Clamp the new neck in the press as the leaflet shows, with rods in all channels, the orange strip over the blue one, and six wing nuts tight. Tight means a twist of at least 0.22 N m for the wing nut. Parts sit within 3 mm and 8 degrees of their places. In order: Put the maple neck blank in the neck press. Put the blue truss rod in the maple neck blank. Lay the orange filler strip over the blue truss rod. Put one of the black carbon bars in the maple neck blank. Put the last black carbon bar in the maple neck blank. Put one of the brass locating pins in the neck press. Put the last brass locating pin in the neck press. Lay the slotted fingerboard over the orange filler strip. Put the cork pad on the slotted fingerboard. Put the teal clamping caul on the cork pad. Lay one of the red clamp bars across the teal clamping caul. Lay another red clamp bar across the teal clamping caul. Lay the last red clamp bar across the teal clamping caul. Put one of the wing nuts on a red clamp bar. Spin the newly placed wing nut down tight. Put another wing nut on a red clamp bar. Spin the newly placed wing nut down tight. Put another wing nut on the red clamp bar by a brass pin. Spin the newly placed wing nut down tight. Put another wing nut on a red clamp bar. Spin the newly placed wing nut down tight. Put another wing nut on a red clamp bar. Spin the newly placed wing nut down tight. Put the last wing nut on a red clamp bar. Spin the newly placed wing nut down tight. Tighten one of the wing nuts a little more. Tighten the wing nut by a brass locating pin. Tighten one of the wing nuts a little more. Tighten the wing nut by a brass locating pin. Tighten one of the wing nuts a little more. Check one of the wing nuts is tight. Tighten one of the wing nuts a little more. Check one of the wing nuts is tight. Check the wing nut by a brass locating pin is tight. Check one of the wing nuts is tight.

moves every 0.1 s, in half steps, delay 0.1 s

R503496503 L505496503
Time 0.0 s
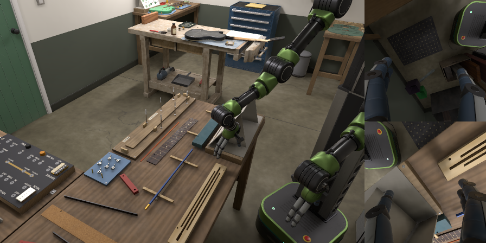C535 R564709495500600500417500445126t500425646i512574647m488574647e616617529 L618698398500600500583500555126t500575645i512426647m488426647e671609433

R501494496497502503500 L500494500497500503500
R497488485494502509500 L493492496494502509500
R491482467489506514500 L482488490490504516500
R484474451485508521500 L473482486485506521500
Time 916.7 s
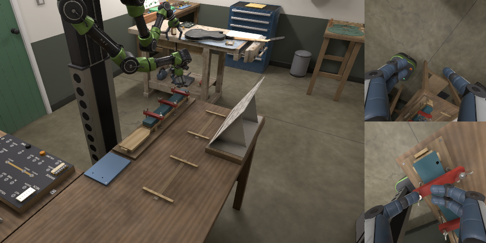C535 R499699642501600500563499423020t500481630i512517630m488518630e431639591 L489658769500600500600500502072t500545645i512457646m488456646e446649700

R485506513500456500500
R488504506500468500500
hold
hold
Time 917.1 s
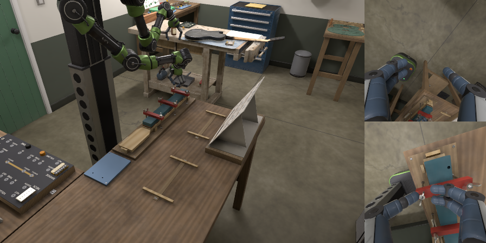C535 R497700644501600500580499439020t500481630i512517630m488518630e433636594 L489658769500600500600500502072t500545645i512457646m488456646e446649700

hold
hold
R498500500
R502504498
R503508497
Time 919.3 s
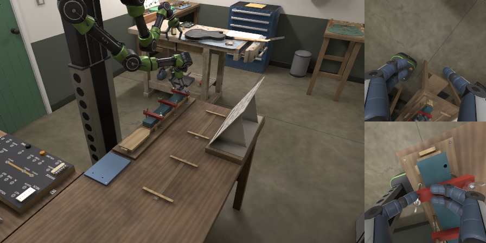C535 R498704642501600500572499431022t500478631i512517630m488518630e434636593 L489658769500600500600500502072t500545645i512457646m488456646e446649700

R497500487500536500500t500504498
R497500487500536500500
R497500487500536500500t500505498
R497500487500534498500
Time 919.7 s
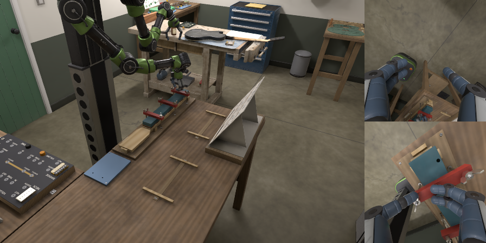C535 R498704641500600500557499418022t500479630i512517630m488518630e430639590 L489658769500600500600500502072t500545645i512457646m488456646e446649700

R495500487500534498500t500505498
R495498487500536500500t500505498
R494500488500536500500t500506498
R492498488500536500500
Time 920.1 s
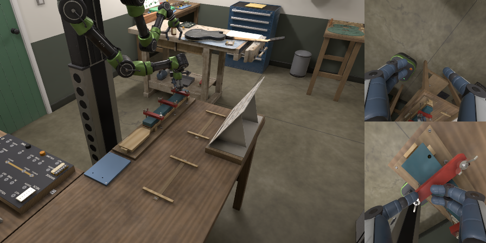C535 R498704639501600499539499408021t500479630i512517630m488518630e426643588 L489658769500600500600500502072t500545645i512457646m488456646e446649700

R492500488500534500500
R492500488500534500500
R490500490500536500500
R490500490500536498500
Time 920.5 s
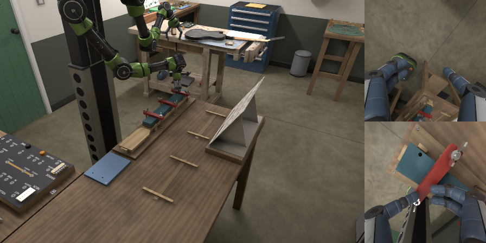C535 R497704638500600499520499402020t500481630i512517630m488518630e422645586 L489658769500600500600500502072t500545645i512457646m488456646e446649700

R490500490500536498500t500505497
R490500490500534500500
R488500489500534500500
R488500491500534500500
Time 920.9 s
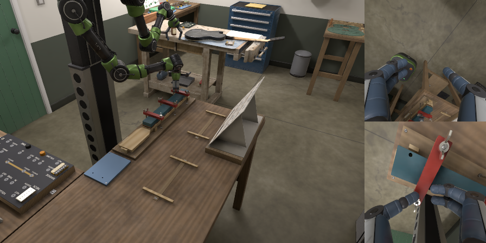C535 R496704637500600499499499400020t500481629i512517630m488518630e418648584 L489658769500600500600500502072t500545645i512457646m488456646e446649700

R488498491500536498500
R487498493500536500500
R487498493500536500500t500505498
R487498493500534500500
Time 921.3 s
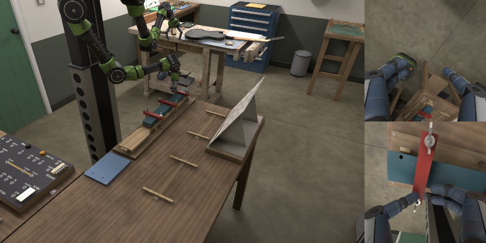C535 R495704637500600499479499402020t500481629i512517630m488518630e413650583 L489658769500600500600500502072t500545645i512457646m488456646e446649700

R485498493500534498500
R485498493500534498500
R485500494500536500500
R485500494500536500500t500506497
